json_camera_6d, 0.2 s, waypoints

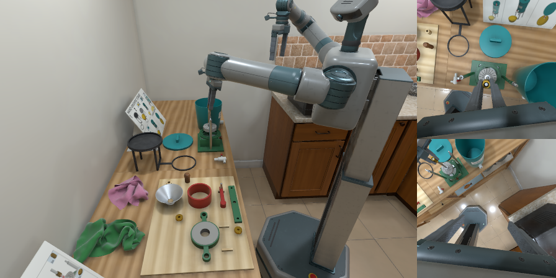R 395 -477 1304, 1 86 51, 63 -40 66, 128. L 9 -190 1342, -15 88 46, -30 -48 82, 20. Base. Camera 771, -1 -86 -51
{"right": {"position": [0.395, -0.477, 1.304], "rotation": [-0.775, -0.315, 0.547, 0.631, -0.402, 0.663], "gripper": 0.128}, "left": {"position": [0.009, -0.190, 1.342], "rotation": [-0.942, 0.019, -0.336, -0.304, -0.477, 0.824], "gripper": 0.020}, "base": [0.000, 0.000, 0.000]}

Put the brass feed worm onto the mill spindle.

{"right": {"position": [0.395, -0.477, 1.304], "rotation": [-0.775, -0.315, 0.547, 0.631, -0.403, 0.663], "gripper": 0.128}, "left": {"position": [0.010, -0.157, 1.361], "rotation": [-0.942, 0.018, -0.336, -0.303, -0.477, 0.825], "gripper": 0.000}, "base": [0.000, 0.000, 0.000]}
